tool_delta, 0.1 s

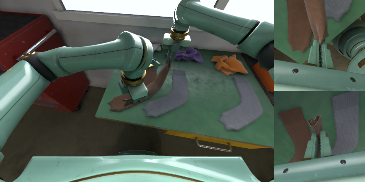R 173 351 424, 0 100 0, 98 0 -20, 7. L -11 351 192, 0 100 0, 38 0 -92, 4. Base. Head 0 57. Camera 1279, 0 84 54, 100 0 0

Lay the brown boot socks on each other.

R487488505500500500501 L483504505500500499497 B500500500 E501500
